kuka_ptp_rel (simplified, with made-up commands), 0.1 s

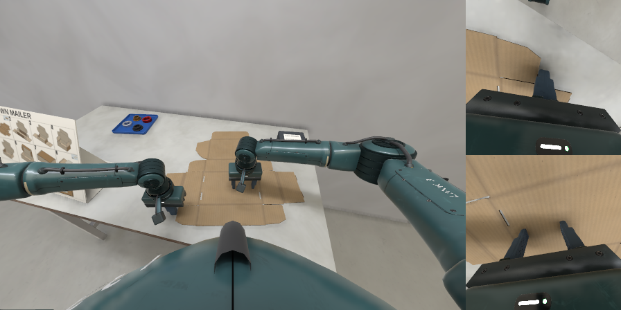R joints 73 20 -96 90 69 -77 73, 456 -41 15, 9 0 -100, -2 100 0, 64. L joints 76 53 -105 119 69 -72 72, 353 206 12, 0 1 -100, -1 100 1, 0. Torso joints 399. Base. Head 0 45. Camera 108 0 530, 71 0 -70, 0 -100 0

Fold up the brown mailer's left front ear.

R: PTP_REL {A1 0.01, A2 0.03, A3 0.00, A4 0.06, A5 -0.01, A6 -0.01, A7 0.03}
R: GRIP(64.6)
L: PTP_REL {A1 0.05, A2 -0.40, A3 0.14, A4 -0.01, A5 0.08, A6 -0.22, A7 0.34}
